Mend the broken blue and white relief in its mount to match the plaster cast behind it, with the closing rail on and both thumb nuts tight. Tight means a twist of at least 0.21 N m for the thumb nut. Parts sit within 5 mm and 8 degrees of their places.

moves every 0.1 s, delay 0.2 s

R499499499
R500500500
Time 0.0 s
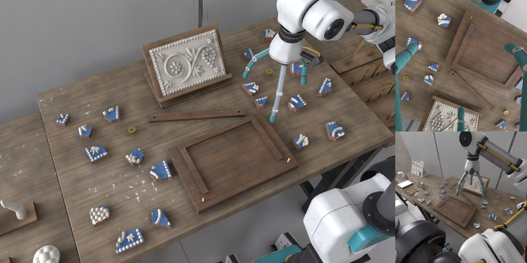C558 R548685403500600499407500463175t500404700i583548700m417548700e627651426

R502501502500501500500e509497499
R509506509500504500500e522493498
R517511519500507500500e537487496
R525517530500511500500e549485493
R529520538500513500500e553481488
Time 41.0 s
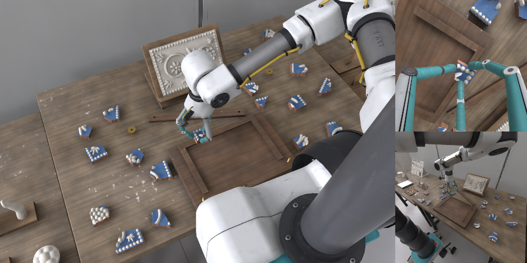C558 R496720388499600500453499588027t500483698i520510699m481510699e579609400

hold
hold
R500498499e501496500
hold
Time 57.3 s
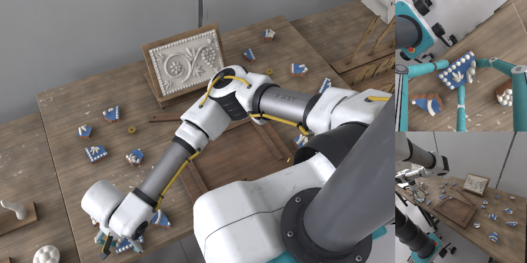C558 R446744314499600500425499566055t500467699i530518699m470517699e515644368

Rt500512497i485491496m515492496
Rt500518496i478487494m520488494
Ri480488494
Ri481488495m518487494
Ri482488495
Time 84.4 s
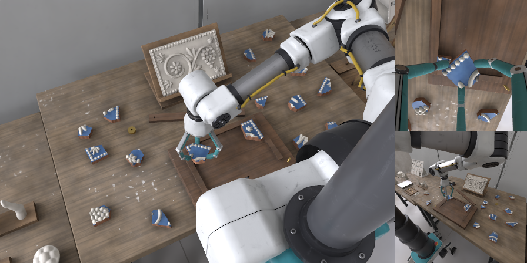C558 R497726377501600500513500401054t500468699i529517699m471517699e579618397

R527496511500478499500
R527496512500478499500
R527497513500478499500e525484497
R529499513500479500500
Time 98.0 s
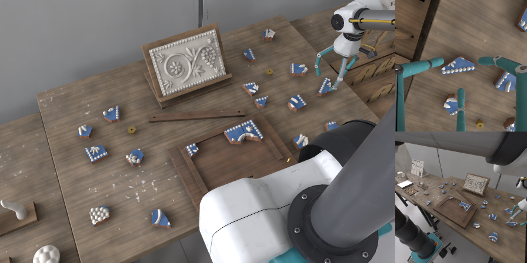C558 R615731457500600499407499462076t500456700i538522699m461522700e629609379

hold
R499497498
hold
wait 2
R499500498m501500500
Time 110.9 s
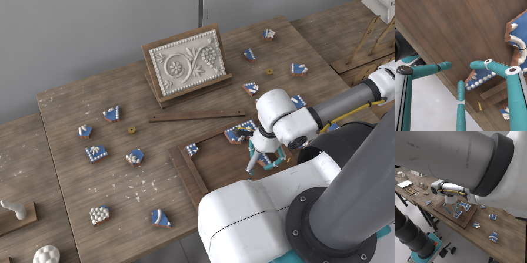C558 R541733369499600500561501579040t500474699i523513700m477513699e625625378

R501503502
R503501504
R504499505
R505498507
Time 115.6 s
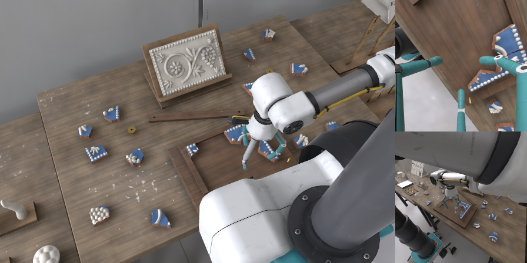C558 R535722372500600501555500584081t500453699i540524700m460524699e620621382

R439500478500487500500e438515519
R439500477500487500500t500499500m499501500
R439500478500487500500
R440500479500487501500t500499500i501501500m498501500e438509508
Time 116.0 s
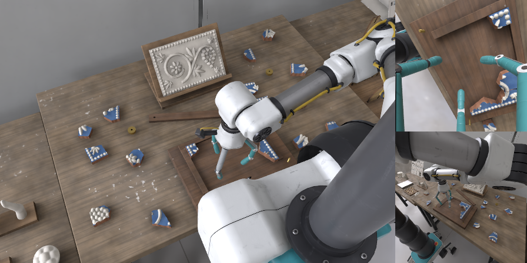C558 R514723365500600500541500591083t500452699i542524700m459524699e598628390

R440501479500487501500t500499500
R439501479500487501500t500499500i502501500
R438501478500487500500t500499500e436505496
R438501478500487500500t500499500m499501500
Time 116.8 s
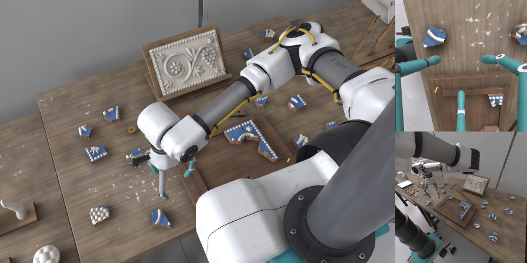C558 R472724351500600500511500599087t500450699i543525700m457525699e551633391

R441500479500487501500e446498478
R441501478500487501500
R442504480501487501500
R445508480500487501500
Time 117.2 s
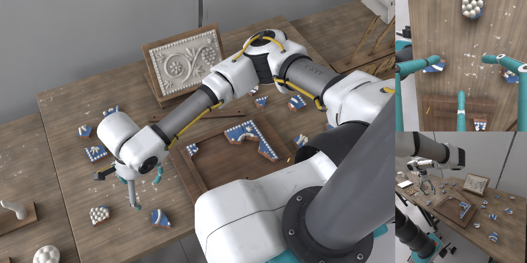C558 R451725344500600499495501600089t500449699i544526700m456526699e531633384

R449513482500488501500
R454515484500490501500e461503467
R466513488501493501500
R479509492501496501500
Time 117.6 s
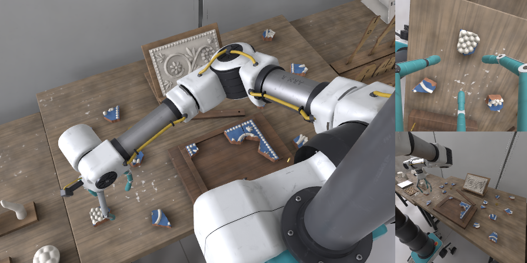C558 R432727337500600499479501598090t500449699i544526700m456526699e514634373

hold
hold
hold
hold
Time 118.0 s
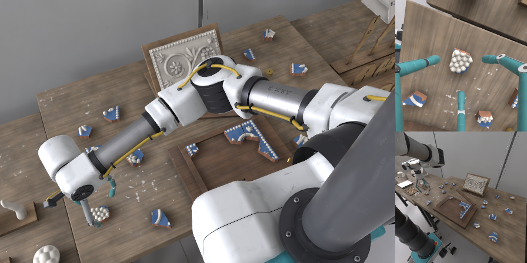C558 R423731333500600500473500596090t500449699i544526700m456526699e506635365

hold
hold
R501499500
hold
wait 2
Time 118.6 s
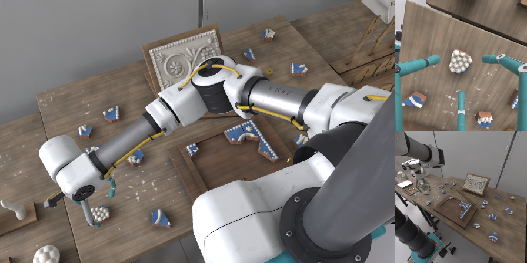C558 R423731334499600500473500596090t500449699i544526700m456526699e506635366

R500501500i500499500m500499500
R499504499t500503500i498498500m502498500
R499509499500499500500t500505500i496497500m504497500
R499514498t500505500i496498500m505498500
R499518499t500502500
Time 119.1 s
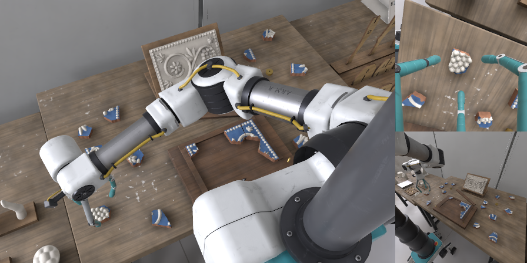C558 R423732334499600500473500596087t500450699i543525700m457525699e506635365

R500521499t500508499i490494499m510494499
R500521499t500503500i497498500m503498500
R500520499t500499500i501500500m499500500
R499515499t500496501
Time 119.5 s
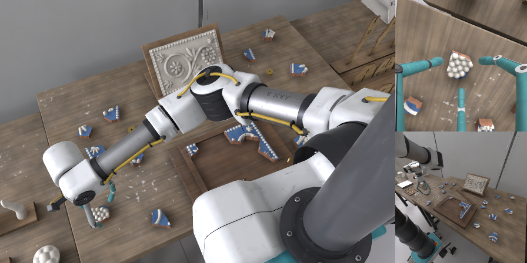C558 R422739334499600500472500596070t500458699i536520699m465521699e506638363

R499509499t500498500i502502500
hold
hold
hold
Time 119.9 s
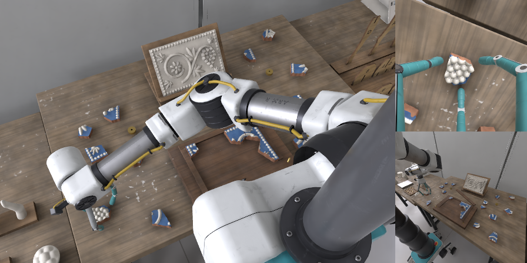C558 R422744334499600500472500596077t500455700i539522699m462522699e506641360

Rt500505500i496497500m504498500
hold
Rt500505500i496497500m504498500
Rt500505500i496498500m504498500
Rt500505500i496498500m504498500
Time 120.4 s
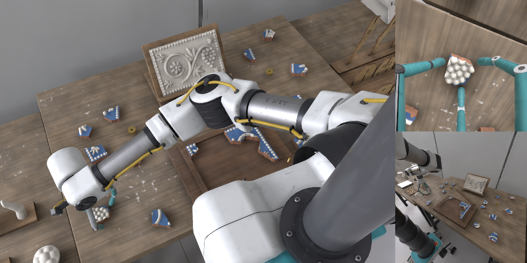C558 R422744334499600500472500596069t500459699i535520700m465521699e506641360

Rt500505500i496498500m504498500
Rt500505500i496497500m504498500
Rt500505500i496497500m504497500
Rt500499500i495497500m504497500
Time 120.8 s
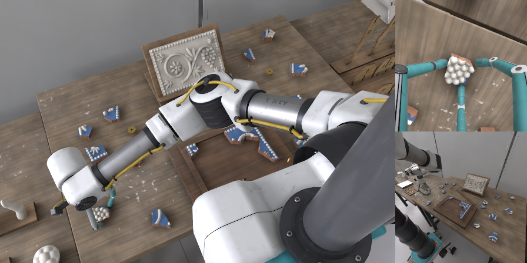C558 R422744334499600500472500596058t500465699i531518700m469518699e506641360

Rt500498500i495498500m504497500
Rt500504499i496498499
Rt500512498i489494497m511494497
Rt500518496i481489494m519490494
Rt500517496i478487493m522488493
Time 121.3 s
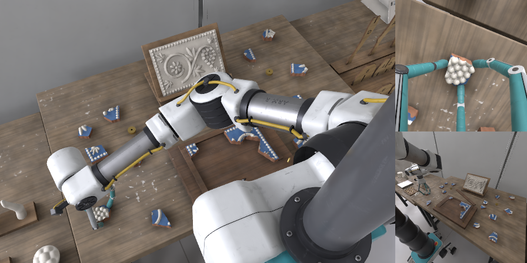C558 R422744334499600500472500596052t500466699i527515700m472516700e506641360

hold
Rm520488494
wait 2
R501494500
R502487500500499500500e500491506
R507473502500497500500
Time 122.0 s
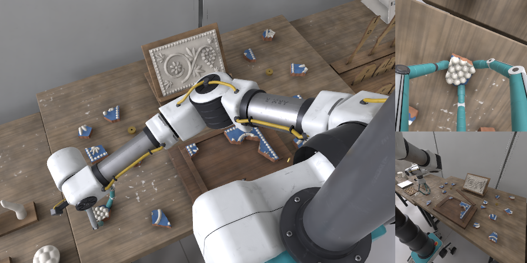C558 R422744334499600500472500596049t500469699i526516699m473516699e506641360

R513462504500494500500
R521458508500490500500
R528463510500485499500
R532476512500482499500e523481531
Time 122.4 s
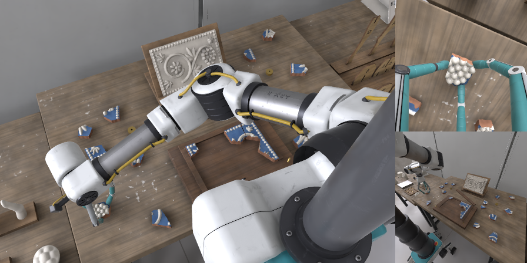C558 R424737334499600500469500595049t500469699i526516699m473516699e507637365

R535488512500479499500
R536496513500478499500
R537498513500478499500
R536498514500478500500
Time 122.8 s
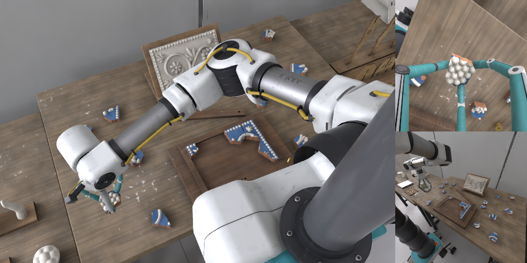C558 R434727338499600500451500587049t500469699i526516699m473516699e515631376

R535498515500478500500e528487521
R534498515500478500500
R535498515500478499500
R535498514500478499500
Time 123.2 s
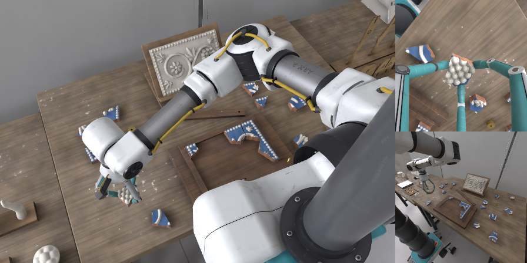C558 R446727344499600500430499571049t500469699i526516699m473516699e525627384

R536497515500478499500
R535498514500478499500m521489494e529484516
R535498514500478499500
R535498513500478499500
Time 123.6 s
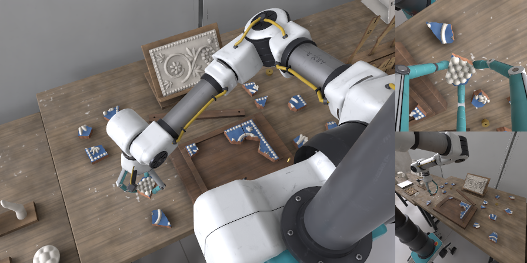C558 R458726349499600500413499550049t500469699i526516699m473516699e535623390

R535497513500478500500
R536497513500478500500
R536498514500478499500
R536498514500478499500e531482508
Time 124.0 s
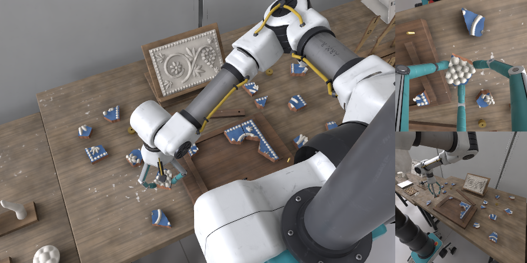C558 R471726355500600500403500525049t500469699i526516699m474516699e546618395

R536498514500478499500
R536498514500478499500
R536499514500478499500
R535498514500478500500
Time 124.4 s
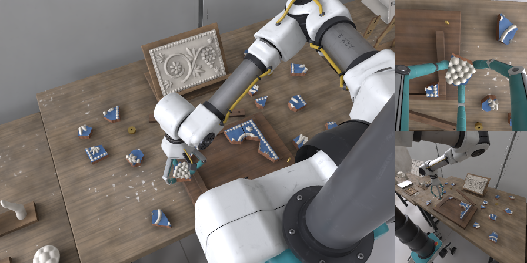C558 R484726360500600500400500499049t500469699i526516699m474516699e557612398

R535498513500478500500e542496501
R534498513500478500500e546502499
R535499513500478499500e549508496
R535498514500478499500e548505494
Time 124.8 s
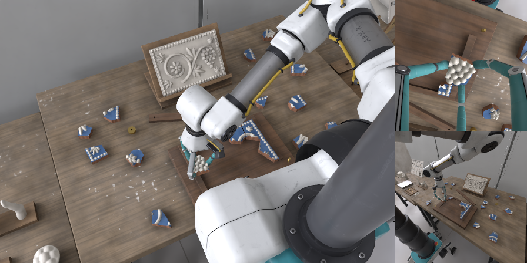C558 R496725365500600500404500473049t500469699i526516699m474516699e569608400

R535498514500478499500e549505492
R535498513500478500500
R535498512500478500500e546500489
R534497513501478500500e545499487
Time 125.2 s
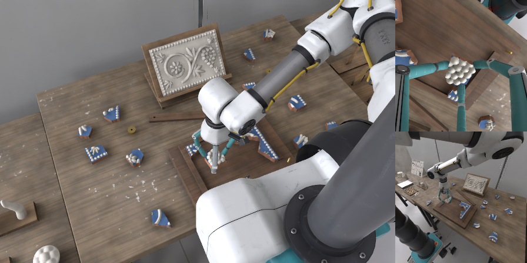C558 R508725371500600499414500448049t500469699i526516699m474516699e585610398

R534499512501478500500e545503485
R533501512501478500500e542504484
R532505511500478499500
R529506511500479499500e533503484
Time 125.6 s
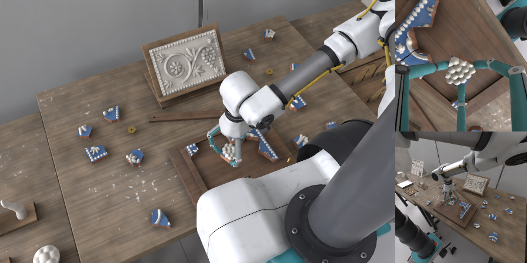C558 R521725376500600500431500428048t500469699i526516699m474516699e600611394

R526508510500480499500e530504484
R519506508500485500500
R513504505501490500500
R505500503501495500500
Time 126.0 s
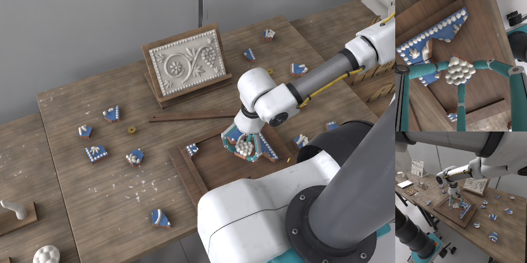C558 R531727380500600499452500412048t500469699i526516699m474516699e612612389

hold
hold
hold
hold
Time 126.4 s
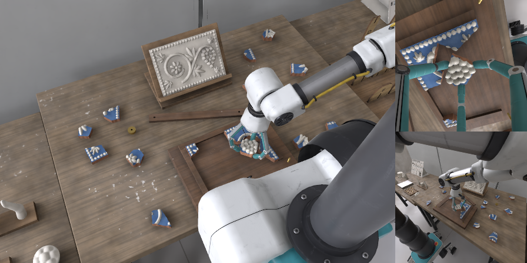C558 R535728382500600500460500408048t500469699i526516699m474516699e615612388

hold
R499499498
R498499498
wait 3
R500505498
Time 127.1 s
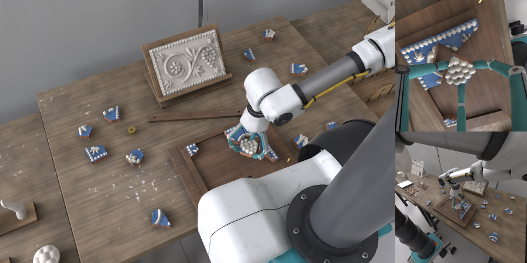C558 R534728382501600500460500408048t500469699i526516699m474516699e615612388

R501512497500499500500i478488493m521490494
R501516498
R501515499
R500511500
R500509498
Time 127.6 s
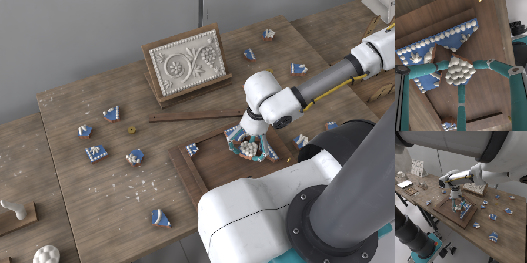C558 R535732381501600500461500408048t500470699i526516699m474516699e614614388

R500506498
R499504498
R499501499
R499500499t500512497i483490495m516492496
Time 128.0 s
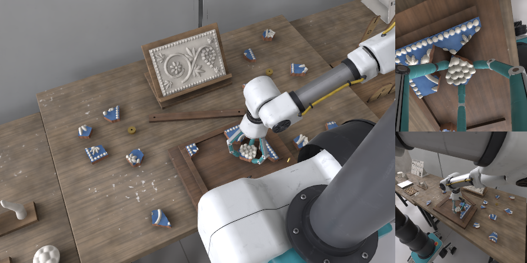C558 R535736382501600500461500408048t500470699i526516699m474516699e613616388

Rt500504499i494497499m505497499
Rt500499500i501500500m499500500
Rt500499500i501501500m499501500
Rt500498500i501501500m499501500
Rt500498500i501501500m498501500
Rt500497500i502501500m498501500
Rt500499500
R499499499t500499500i502501500m499500500
Ri501500500m499500500
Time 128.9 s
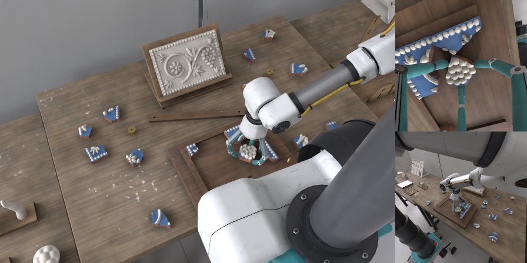C558 R535737382500600500461500408057t500465699i530518699m470519699e613617388

Rt500499501i501500500
Rm499500500
hold
Rt500499500
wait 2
R500495499
R500491499
R500485499
R499482499
R499482499
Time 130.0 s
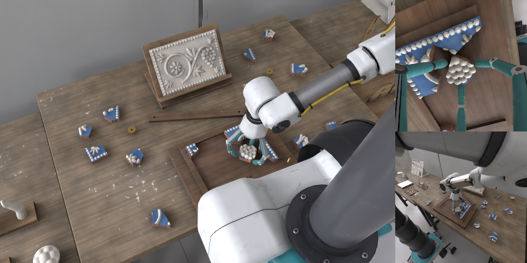C558 R535736382500600500461500408059t500463700i531519699m469518699e613616388

R499486498499499500500t500503500i498498500m502498500
R498491497500493500500t500505499i495496499m505497499
R498495495500486500500t500502500i499499500m501499500
R497498493500480500500t500501500i499499500m501499500
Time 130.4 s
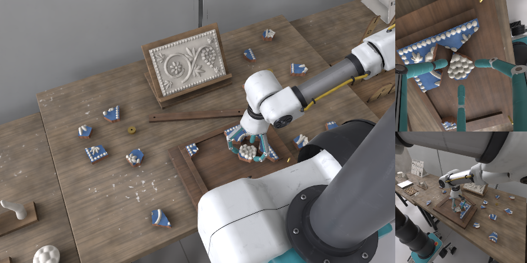C558 R535730382500600500461500408058t500464700i531518699m470518699e615613387

R496499491500478500500t500505499i494496499m506496499
R496499491500477500500t500502500i499499500m501499500
R496499492500477500500t500504501i496498501m503498501
R497499493500478500500t500503501i497499501m502499501e501504499
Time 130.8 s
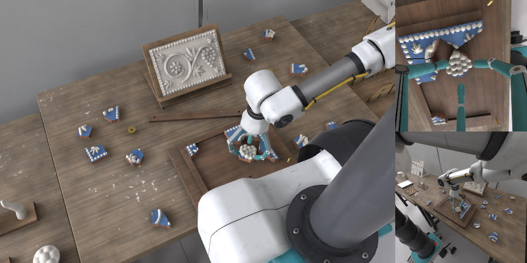C558 R534729380500600500480500402050t500468699i527515699m473515699e614612388

R496499493500478500500t500505500e504508497
R497499492500478500500t500506500i495497500m504498500
R496498493500478500500t500505500i495497500m504498500
R496499493500478500500t500505500m504498500
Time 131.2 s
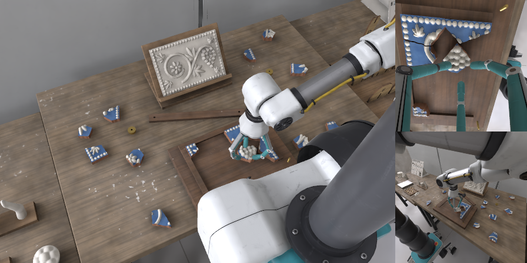C558 R533729378500600500507500400040t500473700i522513700m477513699e613613388

R496499493500478500500t500505500i495497500m504498500
R496499492500477500500t500505500m504498500e500503499
R496499492501477500500t500505500i495497500m504498500e502507497
R496499492500478500500t500504500m504498500
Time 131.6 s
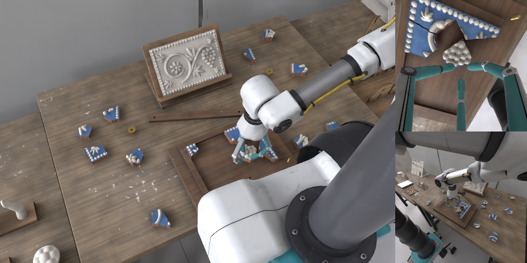C558 R532729376500600500533499406028t500480700i517510700m481511699e612614389

R497501492500479500500m504498500
R497505494500485500500t500504499i495497498m505497499
R498510496t500501500i500499500m502499500
R499514498i501500500
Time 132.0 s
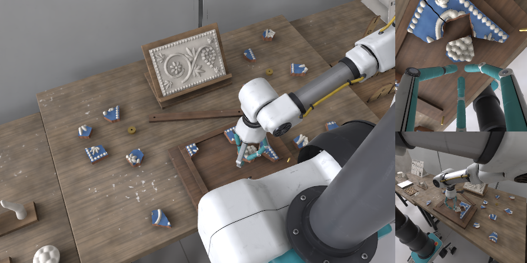C558 R531729374500600500557500418017t500485700i512507700m486508699e611615389

R500514498m499500501
R500513498t500499500
R499510499
R500506501
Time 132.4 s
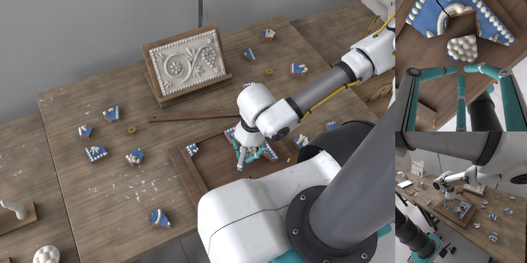C558 R531734373501600500562499422014t500487700i512506699m488507699e609617389

R501503503
R502500506
R503499507
R503499508
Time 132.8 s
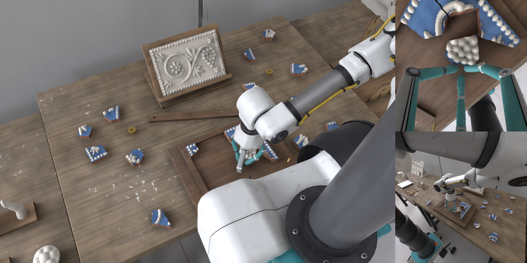C558 R531737373500600500562500422015t500486699i512507699m488507700e608619389

R504499508
R504499508
R504498509
R504498509
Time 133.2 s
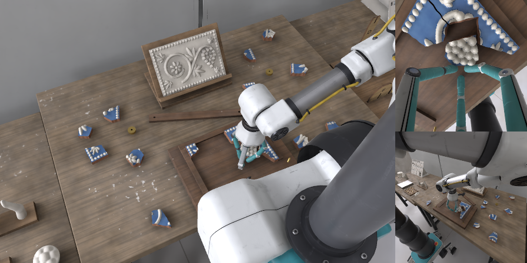C558 R532737376500600500562500422015t500486699i512507699m488507700e610618389

R504499509
R504499507
R503499505
hold
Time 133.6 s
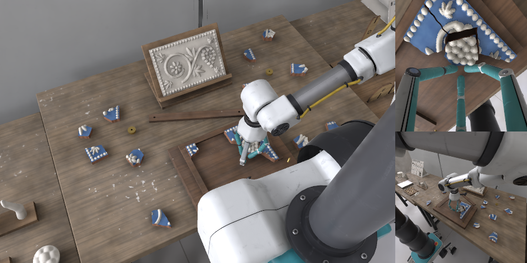C558 R534737380500600500562500422015t500486699i512507699m488507700e611617389

hold
hold
R500499500500501500500
hold
R500499501501502500500
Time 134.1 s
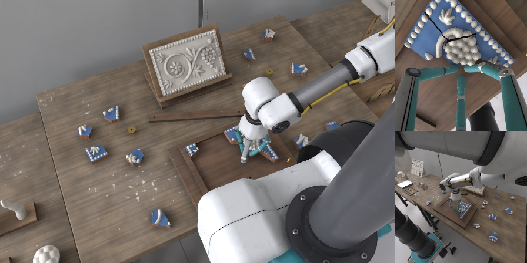C558 R535737381500600500562500422015t500486699i512507699m488507700e612616388

R500499501
hold
R499499500500501500500
R499499500
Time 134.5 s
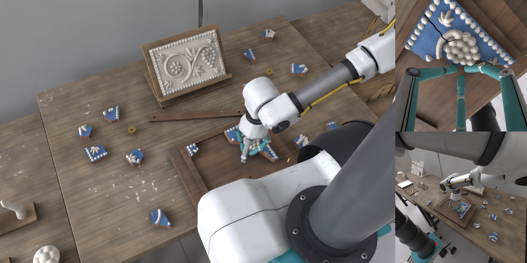C558 R535737382500600500561500421015t500486699i512507699m488507700e612616388

hold
hold
hold
R499499498
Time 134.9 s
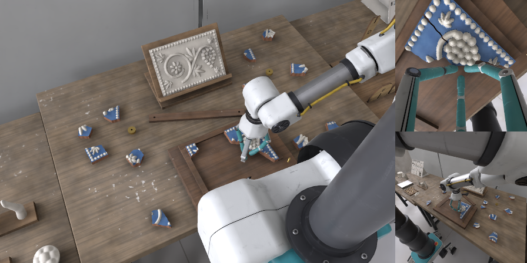C558 R535737382500600500560500420015t500486699i512507699m488507700e612616388

R498498496
R498495495t500499501
R498491494
R498484495
R499479496t500498500i502502501m498501500
R499474498t500493499i507504500m493504500
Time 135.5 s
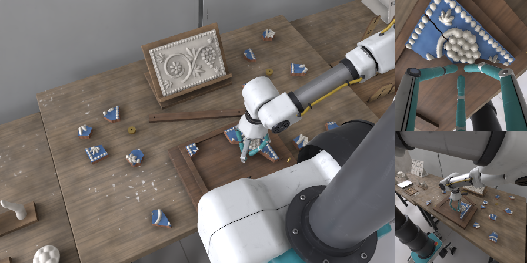C558 R534735381500600500560500420015t500485700i512507699m488507700e612616388

R499472498t500499499i502501500m498501500
R499473498t500495500i505503500m495503500
R499478498t500492500i507504500m493504500
R499486499t500487500i511507500m489506500
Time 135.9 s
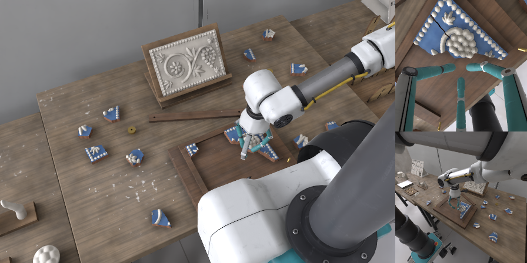C558 R534728381500600500560500420025t500481699i517509699m483509700e614612388

R499493499i508505500m492505500
R499497499
hold
hold
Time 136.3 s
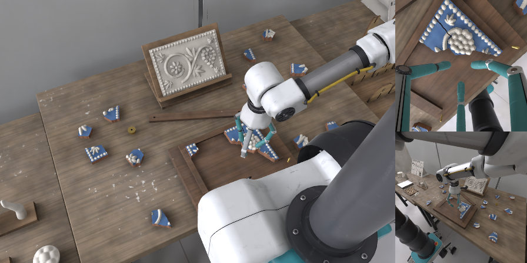C558 R534722381500600500560500420047t500470699i526515700m474515700e616609388

R501499502500501500500
R502500507500503500500
R507500521500508500500
R512501535500514499500
R516501549500518499500
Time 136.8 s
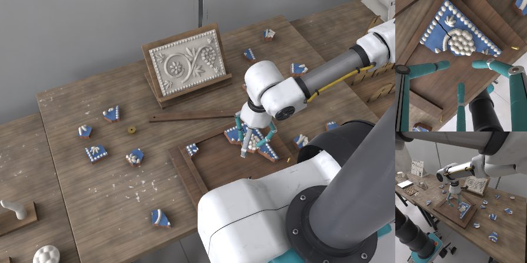C558 R534722382500600500559500419049t500469699i527516700m473516700e616609388

R518502556500521500500
R519502558500522500500e507493497
R520502557501523500500
R520501557501523500500
